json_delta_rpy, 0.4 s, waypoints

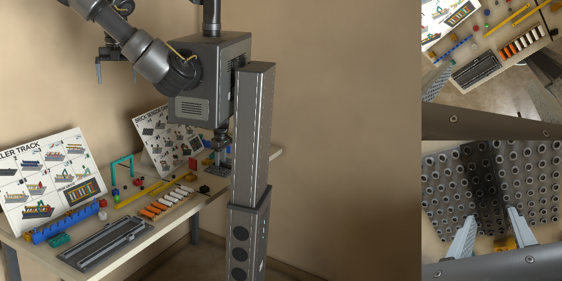R 152 -408 27, -1 0 -100, 21 98 0, 46. L 371 99 511, 0 0 -100, -87 -49 0, 110. Base. Camera -476 1355 855, 34 -87 -36, -93 -37 2

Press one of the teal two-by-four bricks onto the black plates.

{"right": {"position": {"x": 13.4, "y": -18.6, "z": 29.2}, "rotation": {"roll": 0.0, "pitch": 0.0, "yaw": 19.1}}, "left": {"position": {"x": -0.1, "y": 0.0, "z": -0.1}}}
